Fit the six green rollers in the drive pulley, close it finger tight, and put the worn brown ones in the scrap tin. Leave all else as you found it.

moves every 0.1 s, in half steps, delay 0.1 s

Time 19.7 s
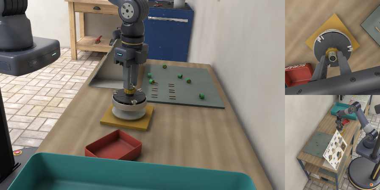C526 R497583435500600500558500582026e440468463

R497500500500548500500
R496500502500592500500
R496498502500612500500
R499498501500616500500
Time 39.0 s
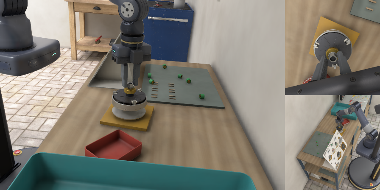C526 R496583436499600500592501538026e440468463

R497498500500618500500
R497498500500616500500
R499498499500618500500
R500498500500618500500
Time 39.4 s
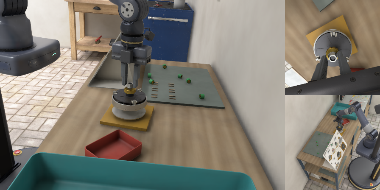C526 R496583436500600501589501454026e440468463

R499500501500618500500
R499500501500616500500
R497498500500614500500
R497498500500616500500
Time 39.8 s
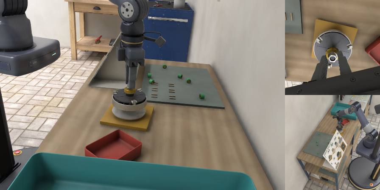C526 R497583436500600501532501405026e440468463

R497498500500618500500
R500498500500618500500
R500498500500616500500
R499500501500616500500
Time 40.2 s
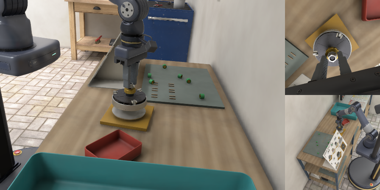C526 R497583436500600500438500421026e440468464

R497498500500616500500
R497498500500616500500
R499498499500614500500
R499498499500618500500
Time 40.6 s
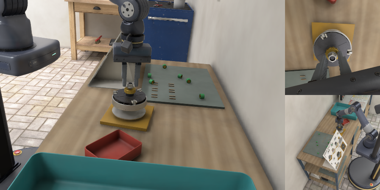C526 R496583436500600500401500485026e440468464

R499498499500618500500
R497500500500616500500
R499500501500608500474
R499500501499568499500
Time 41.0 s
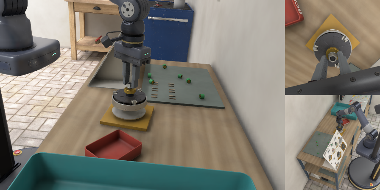C526 R497583435500600500425500567026e440468463

hold
R497498500500502500500
R497498500500492500500
R497498500500450500500
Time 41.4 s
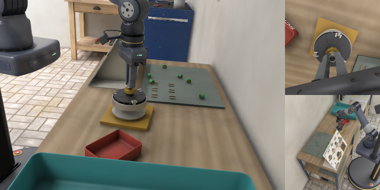C526 R497583436500600500458500591017e440468463

R497498500500406500500
R497498500500386500500
R497498500500382500500
R497498500500382500500
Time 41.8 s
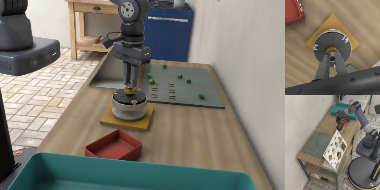C526 R497583436500600500416500554016e440468464

R497498500500384500500
R497498500500382500500
R497498500500382500500
R497498500500382500500
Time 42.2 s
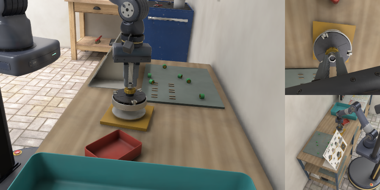C526 R497583436500600500402500479016e440468464

R497498500500380500500
R497498500500382500500
R497496500500382500500
R499496499500380500500
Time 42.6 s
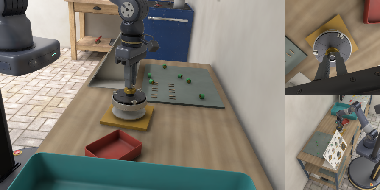C526 R497583436500600500464500407016e440468464

R499496499500382500500
R499496499500382500500
R499496499500384500500
R499496499500384500500
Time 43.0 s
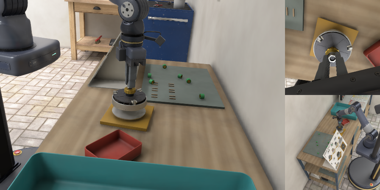C526 R497583435500600500550500413016e440468463

R497496500500380500500
R497496500500382500500
R497494500500384500500
R497492500500382500500
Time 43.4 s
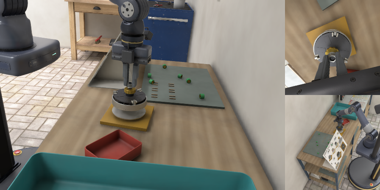C526 R497583435500600500596500472016e440468463

R497490500500390500500
R497490500500430500500
R497490500500476500500
hold
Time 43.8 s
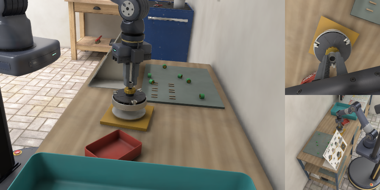C526 R497582436499600500585501553016e439467464

hold
R499480501
R494462503500504500500
R476466499500522500500
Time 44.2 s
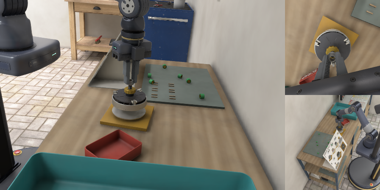C526 R497579436499600500584501554016e439467464

R453488494500542500500
R430518489500562500500
R415544488500576500500
R408560487500582500500
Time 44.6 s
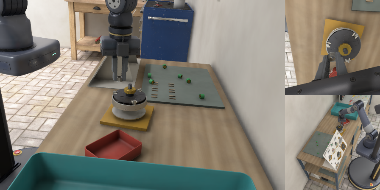C526 R486579434499600500598500521016e433462464

R408566487500582500500
R415574488500576500500
R423580488499570501500
R439580492499558501500
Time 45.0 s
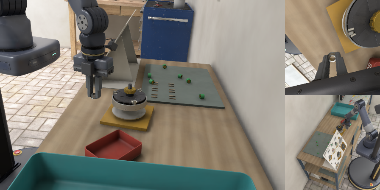C526 R467595431500600501593500462016e430463458

R457576495500542500500
R476558499500522500500
R492532500
R497512500
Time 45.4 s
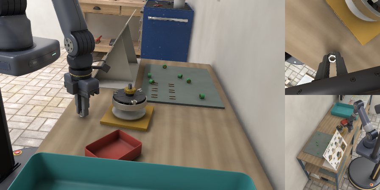C526 R459608430500600501580501440016e434471450

R499502499500500500500
hold
hold
R499500501500500500515
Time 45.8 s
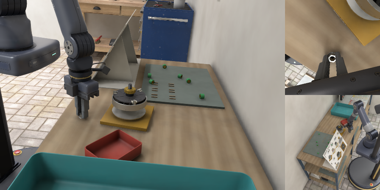C526 R459610430500600500580501440016e435472449

R499500501500500500514
hold
hold
R500496500
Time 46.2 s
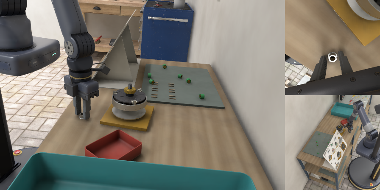C526 R459610430500600500580501440030e435472449

R499482499
R499466499
R506446500500508500500
R517432502500518500520
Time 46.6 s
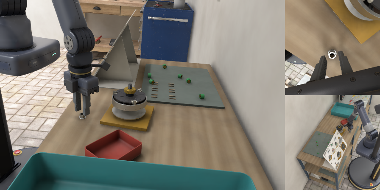C526 R459605430500600500579501439030e433470450

R540428507500538500500
R563432510500558500500
R574440512500568500500
R574446512500570500500
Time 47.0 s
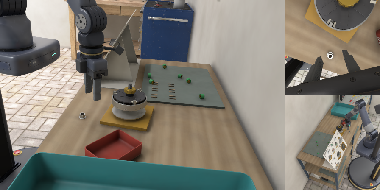C526 R470590431500600500555500417050e430462458

R578450514500574500500
R578454514500572500500
R573460514501570499500
R567464511501568499500
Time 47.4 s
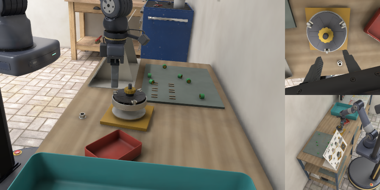C526 R484581434499600500511500401050e433462463

R551472507500552500500
R533482503500532500500
R516492501500516497500
hold
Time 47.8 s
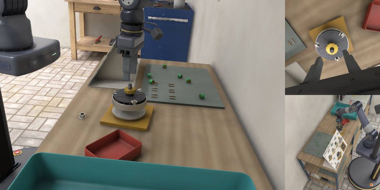C526 R496575436500600500471500404050e436464465

R497498500500500500500
hold
hold
R499520499
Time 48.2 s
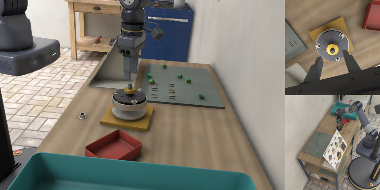C526 R497575436500600500470500404050e436464465

R500540500
R499550501
R499546501
R499536499
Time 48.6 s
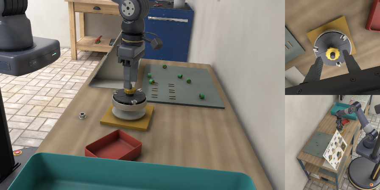C526 R497583436500600500470500404050e439468464

R499522499
hold
R497502500
R497498500500500500460
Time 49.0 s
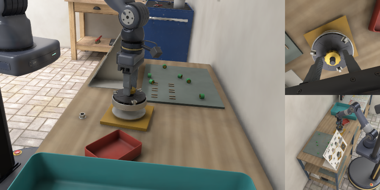C526 R497587435500600500470500404050e442471462

R497498500500500500460
R500498500499500499460
R500498500499500499461
hold
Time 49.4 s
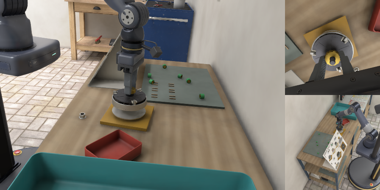C526 R497587435500600500470500404033e442470463

R497500500
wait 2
R497478500
R497454500
R497432500
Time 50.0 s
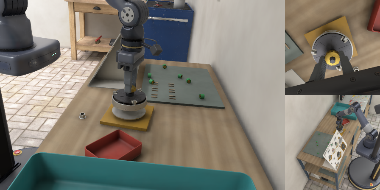C526 R497585435500600500470500404033e441470463

R492426503
R471452514
R447494527
R430534536
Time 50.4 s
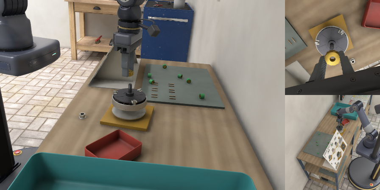C526 R493573437501600500470500404033e434462466

R422560542
R419570542501500501500
R422572539
R426578537
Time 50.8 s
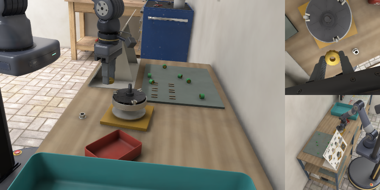C526 R476586446500600500471500404033e431459468

R436582533
R453584524
R469576512
R483556506
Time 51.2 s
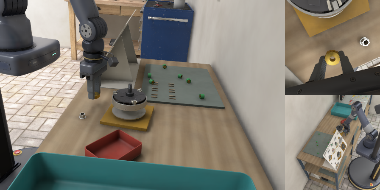C526 R464604452500600500470500404033e437465465

R494532503
R500512500
hold
hold
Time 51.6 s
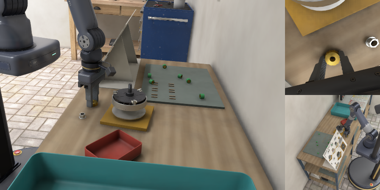C526 R463611453500600500470500404033e442471463

R499500499500500500517
hold
hold
hold
hold
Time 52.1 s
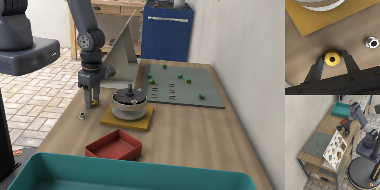C526 R463611452500600500470500404048e442471463

hold
R499488501
R496468502
R501444499
R511424491
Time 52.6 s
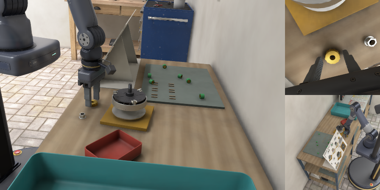C526 R463609453500600500470500404050e440468464

R531420482500500500494
R556424473
R573434464500500500500
R580440460
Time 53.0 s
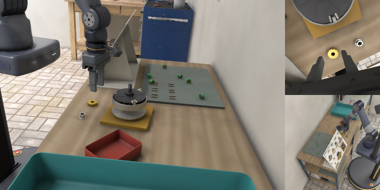C526 R470591449500600500470500404044e432460468

R585444457
R588448457
R575456461
R556468470
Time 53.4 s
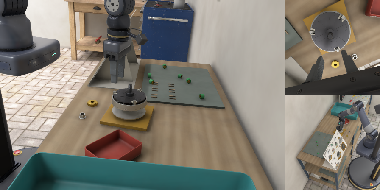C526 R488579440500600500470500404044e434462467

R532484484
R513494493
R501498499
hold
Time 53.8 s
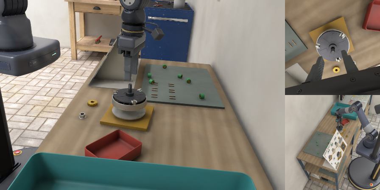C526 R497575436500600500470500404044e437465465

hold
R497522500
R496546499
R497560497
R499560499
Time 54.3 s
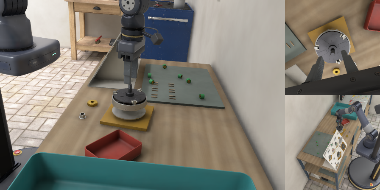C526 R497578436500600500470500404044e439467464

R497546500
R497528500
R497510500
hold
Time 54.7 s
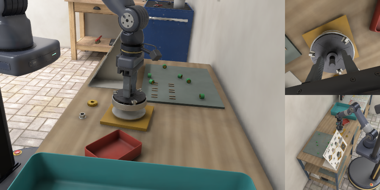C526 R497590435500600500470500404044e443472462

hold
R497498500500500500460
R497498500500500500460
R500498500500500500460
